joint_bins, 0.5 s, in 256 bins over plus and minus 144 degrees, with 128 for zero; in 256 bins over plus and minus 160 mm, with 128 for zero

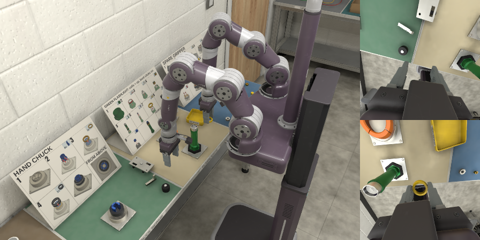R joints -19 43 5 130 -2 3 21, 339 -94 145, -1 0 -100, 0 -100 0, 39. L joints 6 27 37 105 1 11 -7, 372 224 137, -1 0 -100, 0 -100 0, 60. Torso joints 819. Base. Camera -197 1077 1221, 39 -66 -64, -88 -48 -5

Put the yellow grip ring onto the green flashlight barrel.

120 126 124 123 128 139 136 105 138 136 129 121 127 126 119 162 128 128 128 128
